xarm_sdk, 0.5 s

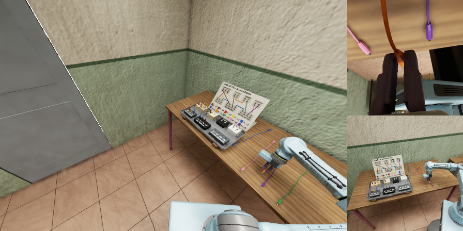R 363 -326 76, -21 26 -94, -78 -62 0, 9. Base. Camera 25 190 745, 76 5 -65, 6 -100 0
arm.set_servo_cartesian([363.2, -325.7, 75.9, -179.8, 19.5, -51.5])
arm.set_gripper_position(105)
base.move(0.0, 0.0, 0.0)

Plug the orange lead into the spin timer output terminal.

arm.set_servo_cartesian([400.0, -370.3, 152.9, -179.4, -1.2, -49.9])
arm.set_gripper_position(0)
